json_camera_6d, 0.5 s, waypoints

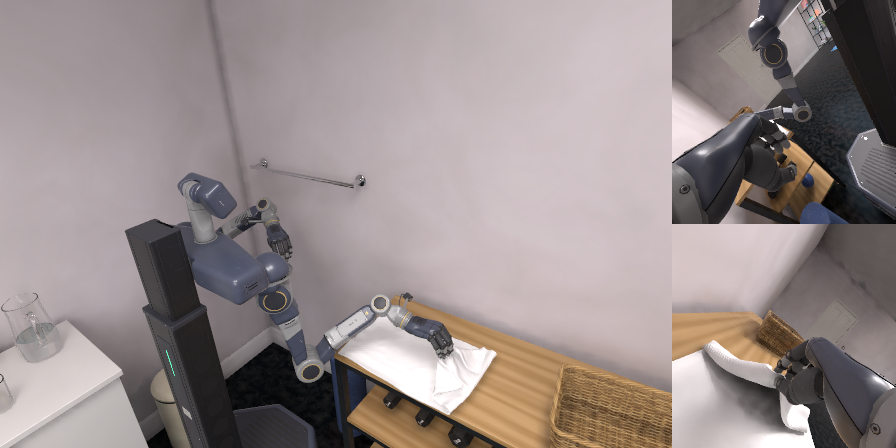R 336 387 1263, 54 84 3, 61 -37 -70, 0, tips 19 44 122, 26 58 126, 4 56 125, -13 50 122, -27 51 109. L -222 142 1595, 20 97 11, -31 -4 95, 26, tips 15 -26 124, 21 -67 125, 4 -67 126, -13 -67 122, -28 -70 109. Camera 999, -8 -90 -42
{"right": {"position": [0.336, 0.387, 1.263], "rotation": [0.575, -0.393, 0.718, 0.613, -0.374, -0.696], "gripper": 0.000, "thumb": [0.019, 0.044, 0.122], "index": [0.026, 0.058, 0.126], "middle": [0.004, 0.056, 0.125], "ring": [-0.013, 0.050, 0.122], "little": [-0.027, 0.051, 0.109]}, "left": {"position": [-0.222, 0.142, 1.595], "rotation": [-0.931, 0.223, -0.289, -0.305, -0.044, 0.951], "gripper": 0.026, "thumb": [0.015, -0.026, 0.124], "index": [0.021, -0.067, 0.125], "middle": [0.004, -0.067, 0.126], "ring": [-0.013, -0.067, 0.122], "little": [-0.028, -0.070, 0.109]}}

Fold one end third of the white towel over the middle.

{"right": {"position": [0.302, 0.394, 1.305], "rotation": [0.571, -0.392, 0.721, 0.600, -0.400, -0.693], "gripper": 0.000, "thumb": [0.018, 0.067, 0.110], "index": [0.020, 0.039, 0.118], "middle": [0.005, 0.047, 0.121], "ring": [-0.013, 0.051, 0.122], "little": [-0.027, 0.051, 0.109]}, "left": {"position": [-0.222, 0.141, 1.595], "rotation": [-0.931, 0.222, -0.289, -0.306, -0.045, 0.951], "gripper": 0.026, "thumb": [0.015, -0.026, 0.124], "index": [0.021, -0.067, 0.125], "middle": [0.004, -0.067, 0.126], "ring": [-0.013, -0.067, 0.122], "little": [-0.028, -0.070, 0.109]}}
